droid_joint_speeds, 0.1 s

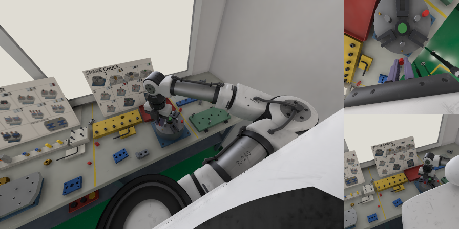R joints 89 104 -82 130 106 -87 89, 573 -129 1001, 0 1 -100, -73 -69 0, 13. Torso joints 661. Base. Head -26 49. Camera 240 -34 1450, 60 -29 -75, -44 -90 0

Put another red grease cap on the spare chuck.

[0.02, -0.11, -0.21, 0.01, -0.21, 0.08, -0.04, 1.00, 0.000, 0.000, 0.000, 0.00, 0.00, 0.00]
